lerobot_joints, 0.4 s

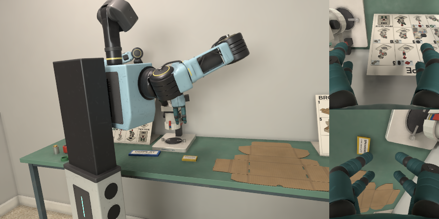R joints 118 37 -114 135 87 -67 62, 363 -75 980, 24 7 -97, 79 56 24, 34, tips 19 -25 131, 19 25 131, -19 25 131, -19 -25 131. L joints 104 61 -83 107 102 -106 -22, 438 264 1100, 0 0 -100, -33 94 0, 112, tips 18 66 131, 19 -66 131, -19 -66 132, -19 66 131. Torso joints 702. Base. Camera -534 -733 1262, 75 63 -20, 63 -77 -7
{"right_j1.pos": 118.0, "right_j2.pos": 37.1, "right_j3.pos": -113.9, "right_j4.pos": 134.6, "right_j5.pos": 86.5, "right_j6.pos": -67.0, "right_j7.pos": 61.8, "right_grip.pos": 31, "right_thumb_x.pos": 18.8, "right_thumb_y.pos": -25.2, "right_thumb_z.pos": 131.3, "right_index_x.pos": 18.6, "right_index_y.pos": 25.3, "right_index_z.pos": 131.0, "right_middle_x.pos": -18.6, "right_middle_y.pos": 25.1, "right_middle_z.pos": 131.3, "right_ring_x.pos": -18.6, "right_ring_y.pos": -25.0, "right_ring_z.pos": 131.2, "left_j1.pos": 103.6, "left_j2.pos": 61.1, "left_j3.pos": -82.7, "left_j4.pos": 107.3, "left_j5.pos": 102.3, "left_j6.pos": -106.1, "left_j7.pos": -22.3, "left_grip.pos": 100, "left_thumb_x.pos": 18.4, "left_thumb_y.pos": 66.3, "left_thumb_z.pos": 131.1, "left_index_x.pos": 18.6, "left_index_y.pos": -65.9, "left_index_z.pos": 130.7, "left_middle_x.pos": -18.6, "left_middle_y.pos": -65.9, "left_middle_z.pos": 131.6, "left_ring_x.pos": -18.6, "left_ring_y.pos": 66.4, "left_ring_z.pos": 131.2, "t1.pos": 702.0, "forward.pos": 0.0, "left.pos": 0.0, "turn_left.pos": 0.0}

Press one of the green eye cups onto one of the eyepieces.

{"right_j1.pos": 118.2, "right_j2.pos": 36.7, "right_j3.pos": -113.6, "right_j4.pos": 134.9, "right_j5.pos": 86.6, "right_j6.pos": -67.2, "right_j7.pos": 62.5, "right_grip.pos": 31, "right_thumb_x.pos": 18.8, "right_thumb_y.pos": -25.1, "right_thumb_z.pos": 131.3, "right_index_x.pos": 18.6, "right_index_y.pos": 25.4, "right_index_z.pos": 131.2, "right_middle_x.pos": -18.6, "right_middle_y.pos": 25.7, "right_middle_z.pos": 131.2, "right_ring_x.pos": -18.6, "right_ring_y.pos": -24.9, "right_ring_z.pos": 131.2, "left_j1.pos": 103.7, "left_j2.pos": 61.9, "left_j3.pos": -82.5, "left_j4.pos": 108.0, "left_j5.pos": 102.5, "left_j6.pos": -106.1, "left_j7.pos": -22.3, "left_grip.pos": 100, "left_thumb_x.pos": 18.4, "left_thumb_y.pos": 66.4, "left_thumb_z.pos": 131.3, "left_index_x.pos": 18.6, "left_index_y.pos": -66.0, "left_index_z.pos": 130.7, "left_middle_x.pos": -18.6, "left_middle_y.pos": -65.8, "left_middle_z.pos": 131.6, "left_ring_x.pos": -18.6, "left_ring_y.pos": 67.0, "left_ring_z.pos": 131.1, "t1.pos": 702.0, "forward.pos": -24.5, "left.pos": 26.8, "turn_left.pos": 1.7}
